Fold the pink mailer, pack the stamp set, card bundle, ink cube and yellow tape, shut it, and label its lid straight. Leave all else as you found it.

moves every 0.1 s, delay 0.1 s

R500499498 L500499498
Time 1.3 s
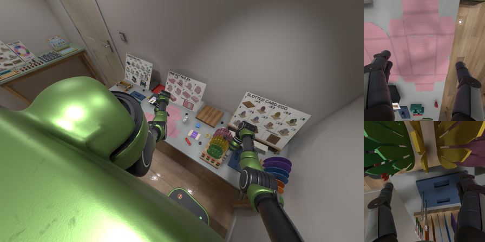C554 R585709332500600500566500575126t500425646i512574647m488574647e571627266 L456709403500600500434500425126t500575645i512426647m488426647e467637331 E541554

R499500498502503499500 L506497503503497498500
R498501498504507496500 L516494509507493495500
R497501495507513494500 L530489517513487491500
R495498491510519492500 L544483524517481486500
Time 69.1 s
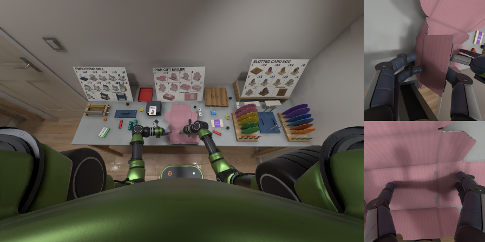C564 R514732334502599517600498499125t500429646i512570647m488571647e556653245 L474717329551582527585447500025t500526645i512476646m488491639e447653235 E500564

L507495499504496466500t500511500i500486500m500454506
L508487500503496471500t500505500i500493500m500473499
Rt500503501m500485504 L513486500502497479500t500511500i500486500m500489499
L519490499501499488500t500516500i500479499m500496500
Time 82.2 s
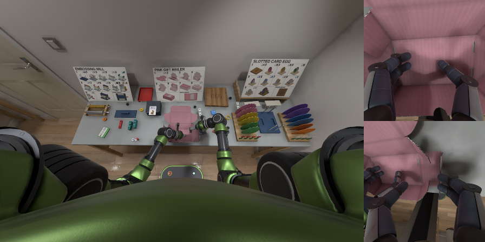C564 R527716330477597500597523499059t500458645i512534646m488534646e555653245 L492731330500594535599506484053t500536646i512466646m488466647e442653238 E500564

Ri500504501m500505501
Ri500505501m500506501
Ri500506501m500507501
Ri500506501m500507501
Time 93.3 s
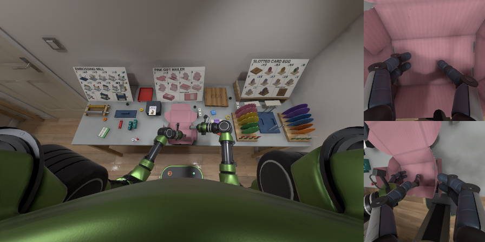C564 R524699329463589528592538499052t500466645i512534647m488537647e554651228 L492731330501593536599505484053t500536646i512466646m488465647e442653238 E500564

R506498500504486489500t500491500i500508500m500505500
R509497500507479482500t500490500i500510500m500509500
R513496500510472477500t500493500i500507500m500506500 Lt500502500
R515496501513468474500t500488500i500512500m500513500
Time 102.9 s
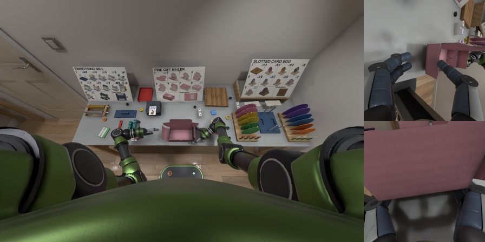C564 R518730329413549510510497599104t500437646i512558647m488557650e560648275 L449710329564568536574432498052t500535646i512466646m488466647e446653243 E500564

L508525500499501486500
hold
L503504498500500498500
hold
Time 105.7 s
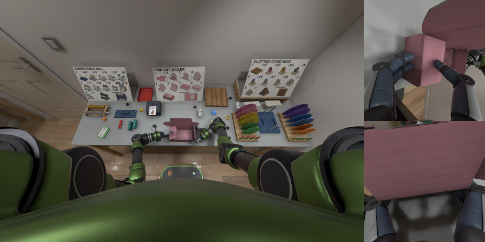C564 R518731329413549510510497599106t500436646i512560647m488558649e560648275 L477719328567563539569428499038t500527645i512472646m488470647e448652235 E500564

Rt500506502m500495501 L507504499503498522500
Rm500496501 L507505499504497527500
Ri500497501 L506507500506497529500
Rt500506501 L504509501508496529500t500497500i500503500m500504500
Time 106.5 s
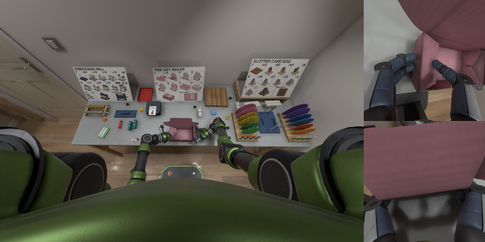C564 R518731329413549510510497599107t500436646i512561647m488559648e560648276 L479723328528582549595468499030t500523644i512476646m488476645e445650221 E500564

L500500500t500497500i500502500m500503500
Rm500496501 Li500502500m500504500
Lt500497500i500502500
Li500502500m500504500
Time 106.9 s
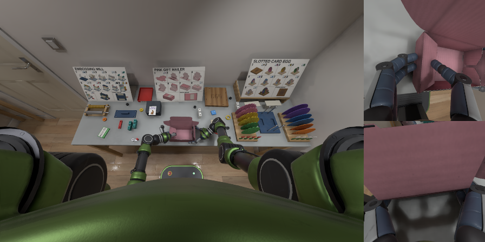C564 R518731329413549510510497599107t500436646i512561647m488559648e560648275 L478724328527582550595469499026t500521645i512479646m488478646e444650221 E500564

Lt500496499i500503500m500505500
Lt500495498i500503499m500506499
Lt500496499
Lt500498500i500501500m500504499
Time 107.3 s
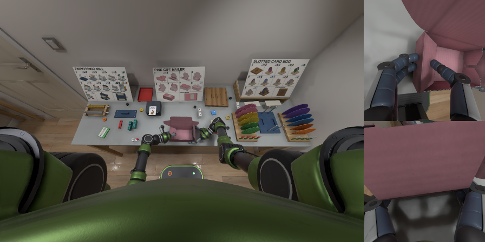C564 R518731329413549510510497599107t500436646i512561647m488559648e560648275 L478724329527582550595469499022t500519644i512481646m488478646e444650221 E500564

Lt500500501i500499501
Lm500503500
Rt500510502i500494501m500491501 L500502499502500504500t500497499i500502500m500506499
Rt500515502i500490501m500485502 L501507500505499512500t500491497i500507498m500511497
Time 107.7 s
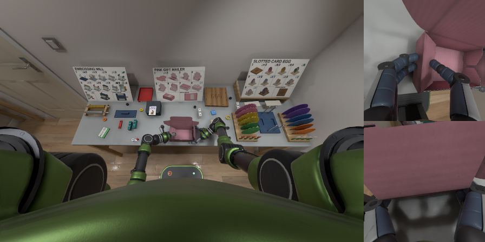C564 R518731329413549510510497599107t500436646i512561647m488559648e560648275 L478724329527582550595469499022t500519645i512481646m488479646e444650221 E500564

Rm500485502 L500513500508499521500t500490496i500508497m500511496
Rt500517501i500488501m500483501 L498519500510499530500t500490496i500508497m500512496
Ri500489501 L497517501510500529500t500492497i500507498m500511497
Rt500516502 Lt500493498i500506498
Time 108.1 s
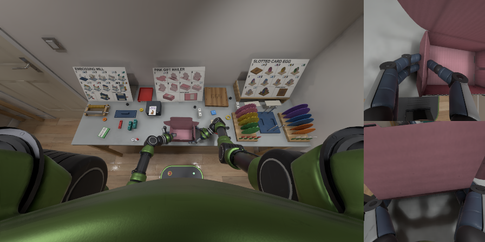C564 R518731329413549510510497599105t500437646i512560646m488558648e560648275 L478727329510582556599488498009t500512642i512487644m488485644e441650220 E500564

Rt500515502i500491501m500485501 L498505500504500509500t500492498i500506499
Rt500512502i500493501m500489501 Lt500492498i500507499m500506499
Rt500510502i500494501m500491501 Li500507498m500506499
Rt500509502i500495501m500492501 Lt500492498i500507498m500507499
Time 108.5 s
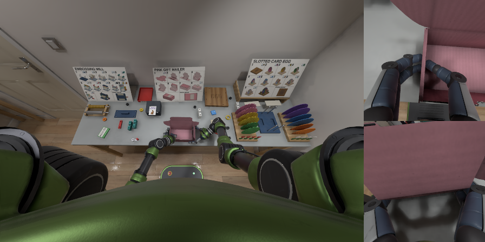C564 R518731329413549510510497599105t500437645i512559646m488558648e559648275 L477729330497579561600506498002t500509642i512490644m488490643e437649220 E500564

Rt500508502i500495501m500492501 Lt500492497i500508497
Ri500496501m500493501 Lt500491497m500507498
Ri500495501m500492501 Lt500491496i500509497m500508497
Rt500510502m500491501
Ri500494501m500490501
Rt500511502
R500499499
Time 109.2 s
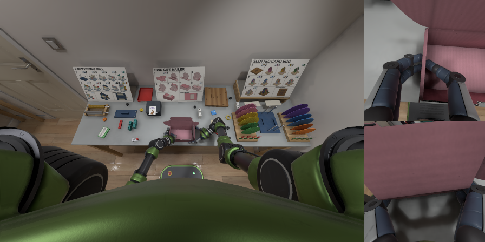C564 R518731329413549510510497599105t500437645i512560646m488559648e560648276 L477729330497579561600506498001t500509642i512490644m488491644e437649220 E500564

hold
hold
hold
L500504499t500489496i500510497m500509497
L500505499t500489495i500510496
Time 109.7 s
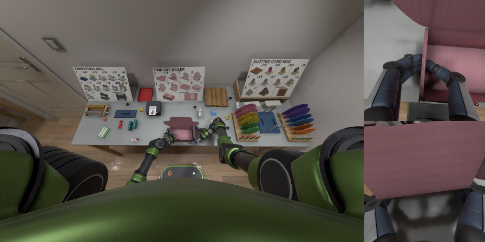C564 R518731329413549510510497599105t500437645i512560646m488559648e559648275 L477729330497579561600506498001t500509642i512490645m488491644e437649220 E500564

L499508499m500510496
L499510499
L498511498
L498512498t500488495m500510497
hold
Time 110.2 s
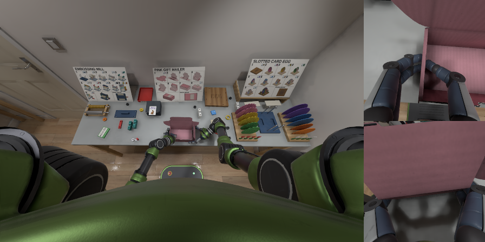C564 R518731329413549510510497599105t500437645i512560646m488559648e559648276 L477729330497579562600506498000t500508642i512490644m488491644e437650221 E500564

hold
hold
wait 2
L498511498
L498512498
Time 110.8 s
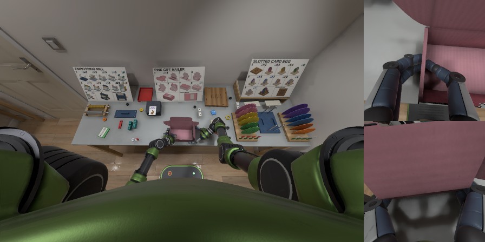C564 R518731329413549510510497599105t500437645i512560646m488559648e559648276 L477730330497578562600506498000t500508642i512490644m488491644e437650221 E500564

L498514498
L498515498
L498515498
hold
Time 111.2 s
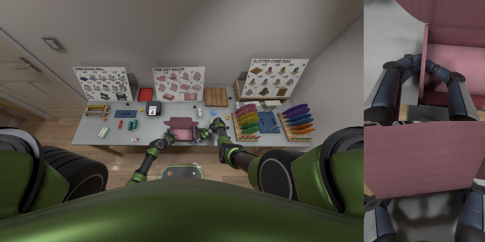C564 R518731329413549510510497599105t500437645i512560646m488559648e559648276 L477731330497578562600506498000t500508642i512490644m488491644e437650221 E500564

L498513497
hold
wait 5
Rt500516502i500489502m500482502 L499508498t500487494i500511496m500511496
Rt500521502i500485502m500478502 L499504498t500488494i500510496m500510496
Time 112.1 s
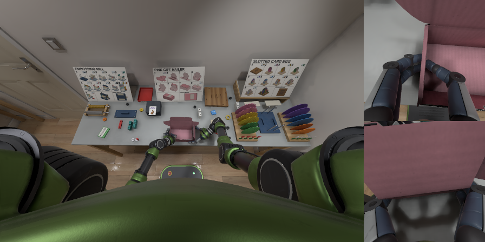C564 R518731329413549510510497599105t500437645i512560646m488559648e559648276 L477731330496578562600506498000t500508642i512490644m488491644e437650222 E500564

Rt500523501i500484501m500476501 L499500498t500490496i500509497m500509497
Rt500522501 L499497499t500491496i500508497m500508497
Rt500521501m500477501 L499496500t500491497i500507498
Rt500520502i500488501m500480501 L500496501501501500500t500492497m500507498
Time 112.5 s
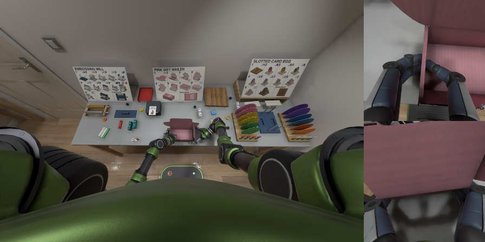C564 R518731329413549510510497599103t500438645i512558646m488558648e559648275 L477730329497579561600506498001t500509642i512490645m488491645e437650220 E500564

Rt500518502i500490501m500483501 L500497504503501499500t500493497i500506498m500506498
Rt500516502i500491501m500485501 L500499506504501499500t500495499i500504499m500504499
R500500498t500514502i500492501m500485501 L500500509505500499500t500498499i500501499m500502499
Rt500513502m500486501 L500500511505500499500t500498499
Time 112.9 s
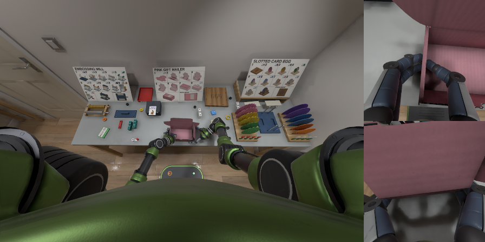C564 R518730329413549511511497599103t500438645i512559645m488559648e559648275 L477730331498578563600505497002t500509643i512490645m488490645e438650221 E500564

Rt500512502i500492502 L501500513506500498500t500498499i500501499m500502499
Ri500492502m500486502 L501500514506500498500t500496499i500503500m500503499
Rt500510502 L501500513506500498500t500495498i500505499m500506498
Rt500510501 L500498512505500499500t500495498i500506498m500507497
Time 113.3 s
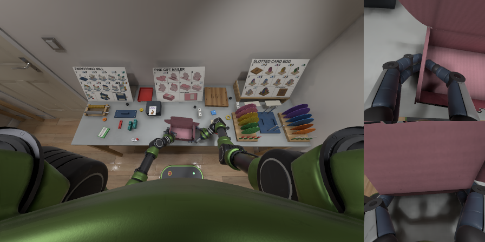C564 R518730329413549512512496599103t500440646i512561645m488561647e560648274 L477730334499574567600503498002t500509643i512489645m488489646e439650222 E500564

Rt500512501i500488502m500481502 L500498510504500499500i500505499m500507498
Rt500514501i500486502m500478502 L501498508503500499500t500497499i500503499m500506498
Rt500514501
Lt500498500i500502499m500504499
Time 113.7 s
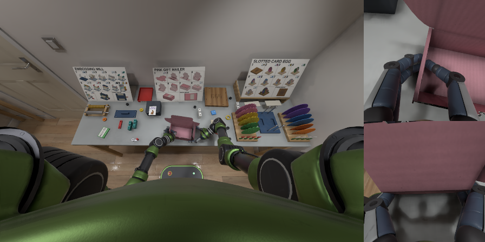C564 R518730329413548513513496599103t500441646i512562645m488561647e560648274 L477730337500571570600503498002t500509643i512490646m488488646e439651224 E500564

Rt500513501i500486502m500479502 Lt500499500
Li500501499
Rt500512501i500488502m500480502 Lt500499500m500503499
Lt500501500i500500499
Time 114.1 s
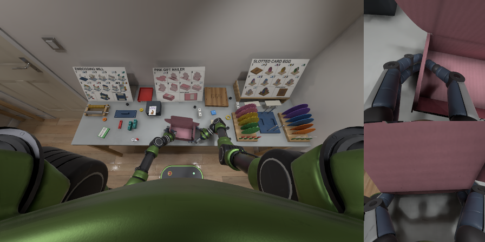C564 R518731329413548512512497599103t500441646i512562645m488561647e560648274 L477730338500571571600502498003t500509644i512489645m488488646e440651224 E500564

Rt500511502m500482502 Li500500501
Ri500489502m500483502
Rt500517501i500484502m500476501 L499499500501503500500i500501500m500502500
Rt500520501i500483502m500473501 L499499500501509500500t500499500i500500499m500501500
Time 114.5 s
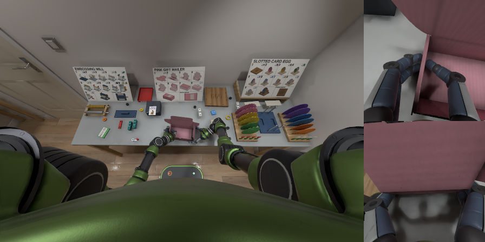C564 R518731329413549511511497599104t500440646i512561645m488561647e560648274 L477730338500571571600502498005t500510644i512489646m488488646e440651224 E500564

Ri500483502 L499499501501512500500t500501500i500499499m500499500
L500499502t500502500i500497500m500497500
R500499499500498500500 L501499504t500503500i500497500m500496500
R500499500500497500500 L501500506
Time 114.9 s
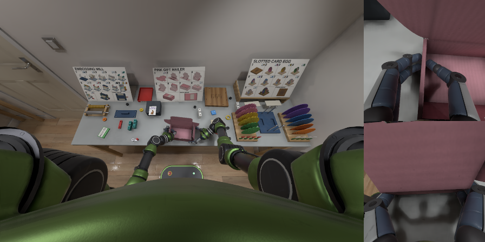C564 R518731329413549511510497599103t500440645i512561646m488560647e559648274 L477729339507570571599502487008t500512644i512487646m488486646e441651225 E500564

R500499500500496500500 L502500509501501500500m500499500
L502499511
R500500500500497500500 L502499511501500500500
L500500508
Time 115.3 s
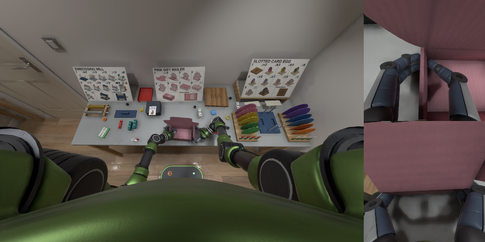C564 R518731329413548508507497600103t500440645i512560646m488560647e560647277 L478729342508569571599503486012t500514644i512484646m488484646e442651228 E500564

R500500499500498500500 L500500505
Li500501499
hold
hold
Rt500518501i500485501m500476501 L499500500501498500500t500504502i500498501m500499500
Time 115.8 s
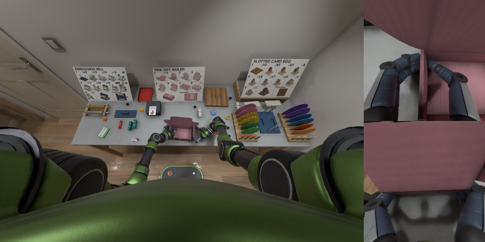C564 R518731329413548507507497600103t500441645i512561646m488560647e560647278 L478730343508570571599502486012t500514644i512484645m488484646e442652230 E500564

Rt500516501i500486501m500479501 L498500498500497500500t500499500i500501500m500503499
Rt500515502i500487502m500480502 L498500497500496500500t500494498i500505499m500507498
Rt500513502i500488502m500480502 L498499497500496500500
Rm500481502 L498499497502497500500t500492497i500506498m500507498
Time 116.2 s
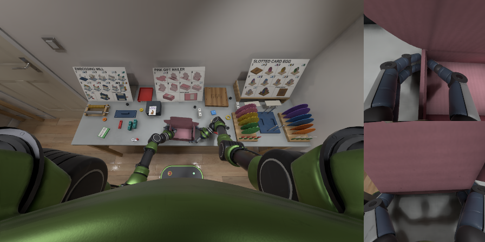C564 R518731329413548507506497600103t500441645i512561645m488561647e560647278 L478730343506570572599502489008t500512643i512486645m488488645e442652229 E500564

Rt500512502i500489502m500482502 L498500498503498500500t500498499i500502499m500503499
L499500498504499499500t500497500i500503500m500504499
Rm500483502 L499500499505500499500
L500500499506500499500
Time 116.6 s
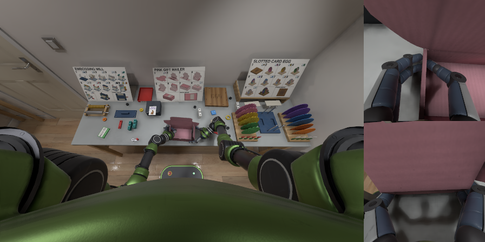C564 R518731329413548506506497600104t500440646i512561645m488560647e560647278 L477730342505567574600502491004t500510643i512489645m488489645e442651228 E500564

Rt500511502 L499501499507500499500t500496499i500503499m500505499
L499501499508500499500t500495498i500504498m500506498
Rt500511501 L499500499508500499500t500494498i500505498
L499500500507500500500t500492497i500506498m500507498
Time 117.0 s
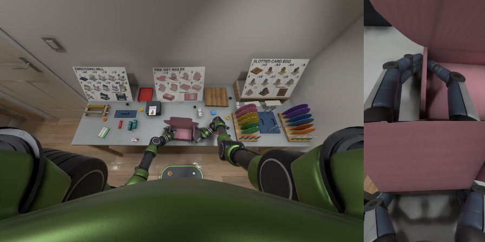C564 R518731329413548506506497600104t500440646i512561646m488560647e560647278 L477730342506561579600502491003t500510643i512489645m488490645e441651227 E500564

L499500500505500500500
Li500506498m500507498
Lt500491497
Lm500507497
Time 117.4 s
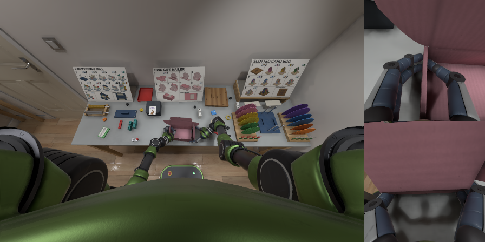C564 R518731329413548507506497600104t500440645i512561646m488560647e560647279 L477730342506558581600502491002t500509644i512490645m488491645e441651227 E500564

Lt500491496
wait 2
L500501500502500500500
L500501500503500500500
L500502500505500499500
L500503499506500499500
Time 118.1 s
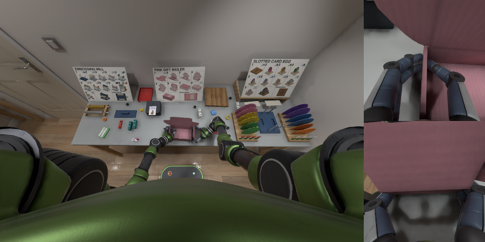C564 R518731329413548507506497600104t500440645i512561646m488560647e560647279 L477730342506557582600503491001t500509644i512490645m488491645e441651227 E500564

L499505499506500499500
L499506500506500500500
hold
hold
